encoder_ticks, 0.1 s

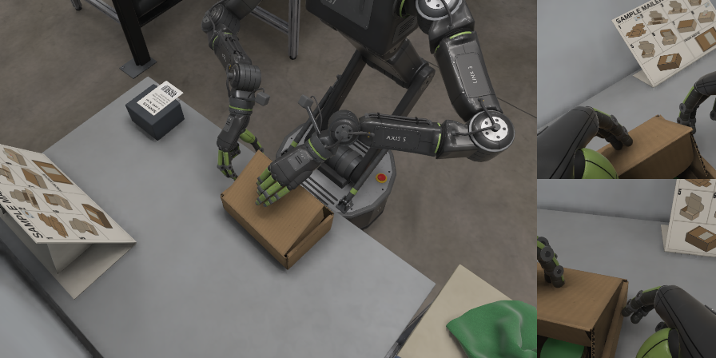R joints 53 15 -64 94 29 -70 85, 526 72 864, -2 51 -86, 99 -11 -9, 73, tips 15 1 124, 24 90 126, 6 90 125, -10 40 66, -21 39 59. L joints 60 57 -69 114 41 -49 63, 531 174 909, 19 -28 -94, -97 10 -22, 48, tips 15 -16 125, 21 -78 126, 4 -82 126, -12 -110 120, -28 -107 101. Torso joints 394. Base. Camera 904 573 1801, -35 -39 -85, -72 70 -2
2647,2220,1322,3121,2381,1255,3020,73,15,1,124,24,90,126,6,90,125,-10,40,66,-21,39,59,2727,2701,1261,3340,2509,1489,2760,48,15,-16,125,21,-78,126,4,-82,126,-12,-110,120,-28,-107,101,394,0,0,2048

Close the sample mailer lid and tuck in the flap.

2635,2219,1307,3117,2346,1264,3028,58,3,15,123,24,90,125,6,89,125,-10,40,66,-21,39,59,2729,2700,1260,3337,2514,1489,2756,33,15,-20,124,21,-76,125,4,-78,126,-12,-109,120,-28,-107,101,394,0,0,2048
